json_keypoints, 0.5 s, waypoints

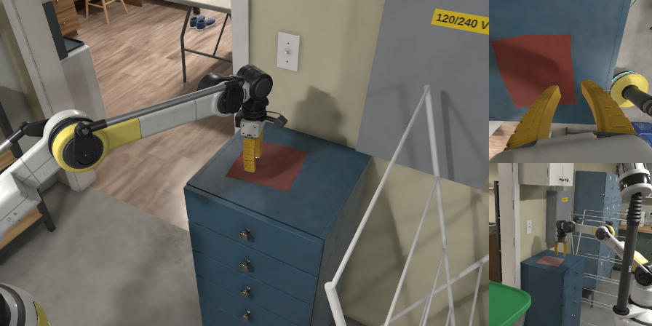R 760 280 185, -1 0 -100, -51 -86 0, 44. Camera 496 -632 982, 19 74 -64, 97 -26 -1
{"arm": {"points": [760.8, 280.5, 305.0, 776.5, 308.0, 184.9, 743.7, 253.0, 185.1]}}

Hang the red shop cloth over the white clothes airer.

{"arm": {"points": [765.9, 292.6, 305.7, 785.2, 317.9, 185.7, 746.8, 267.1, 185.7]}}
